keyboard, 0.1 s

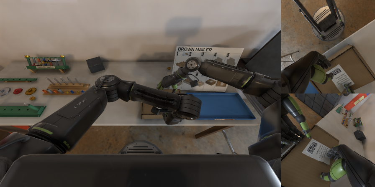R 165 494 351, 11 99 -5, -99 11 3, 60, tips 15 10 125, 21 84 126, 4 85 125, -13 84 121, -27 87 109. L 131 476 226, -4 61 79, -4 -79 61, 21, tips 15 -29 125, 21 -65 126, 4 -65 125, -12 -65 122, -27 -67 109. Base. Head 0 55. Camera 1299, 0 82 57, 100 0 0

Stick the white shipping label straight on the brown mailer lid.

R> a2 r10 z4 middle 0 -1 0 L> a3 r5 s1
